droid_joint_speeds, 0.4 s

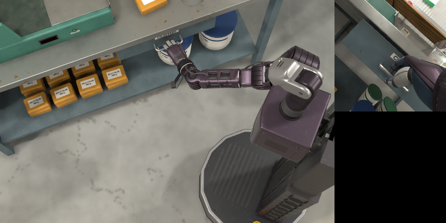R joints 11 12 -25 68 -68 -51 99, 545 -242 734, 50 -36 -79, 64 -45 62, 17, tips 13 36 104, 18 66 105, 3 65 105, -11 63 102, -23 55 92. Torso joints 699. Camera 147 504 2571, 15 -27 -95, -91 -41 -3

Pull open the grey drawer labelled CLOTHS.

[0.00, 0.00, 0.00, 0.00, 0.00, 0.00, 0.00, 1.00, 0.009, 0.071, -0.039, -0.001, -0.050, -0.014, 0.000, -0.026, -0.007, 0.002, -0.014, -0.003, 0.000, -0.005, 0.000, 0.000]
